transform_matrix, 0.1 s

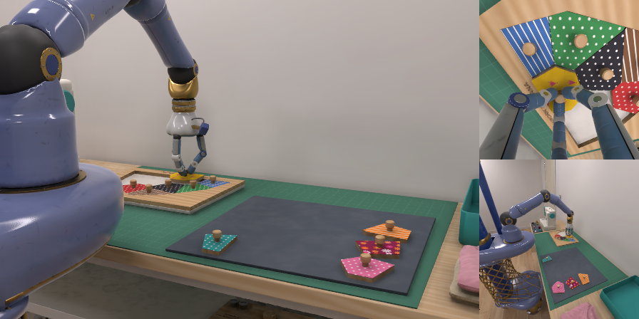R 631 99 48, 0 1 -100, -57 82 0, 10, tips 0 -11 146, 12 7 146, -12 7 146. Base. Camera -479 -627 346, 87 45 -20, 46 -89 -1
matrix: -0.825 -0.565 0.005 0.631 -0.565 0.825 0.005 0.099 -0.007 0.002 -1.000 0.048; gripper: 0.010; thumb: 0.000 -0.011 0.146; index: 0.012 0.007 0.146; middle: -0.012 0.007 0.146
base: 0.000 0.000 0.000

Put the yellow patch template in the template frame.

matrix: -0.818 -0.576 -0.009 0.632 -0.576 0.817 0.013 0.101 0.000 0.016 -1.000 0.048; gripper: 0.000; thumb: 0.000 0.002 0.138; index: -0.009 -0.004 0.132; middle: 0.008 -0.003 0.133
